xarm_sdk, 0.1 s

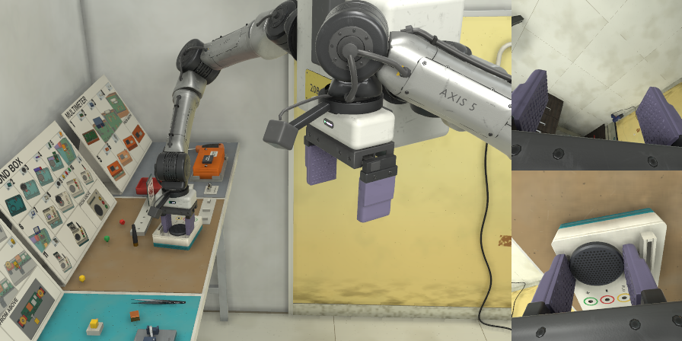R 312 -368 49, 0 0 -100, 76 -65 0, 52. L 367 440 531, 0 0 -100, 0 -100 0, 94. Base. Camera 737 947 847, -40 -81 -42, -89 46 -2
right.set_servo_cartesian([312.0, -368.4, 49.0, 180.0, -0.1, 49.4])
right.set_gripper_position(468)
left.set_servo_cartesian([367.4, 440.4, 530.9, 180.0, 0.0, 0.0])
left.set_gripper_position(850)
base.move(0.0, 0.0, 0.0)

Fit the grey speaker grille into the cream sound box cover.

right.set_servo_cartesian([312.0, -368.3, 46.0, 179.9, 0.4, 49.4])
right.set_gripper_position(595)
left.set_servo_cartesian([367.4, 440.9, 531.4, 180.0, 0.1, 0.0])
